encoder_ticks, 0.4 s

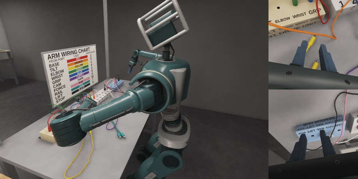R joints 60 88 -54 84 90 -76 -4, 446 -581 193, 34 0 -94, 0 100 0, 30. L joints 80 58 -103 124 42 -46 -128, 462 150 80, 53 -35 -77, -53 -85 1, 28. Torso joints 403. Base. Camera -63 753 598, 30 -87 -39, -94 -33 3
2734,3051,1436,3005,3073,1179,1997,30,2957,2711,877,3456,2529,1527,595,28,403,0,0,2048

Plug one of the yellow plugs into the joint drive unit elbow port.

2734,3051,1436,3005,3073,1180,1997,30,2939,2703,875,3443,2494,1542,605,28,403,0,0,2048
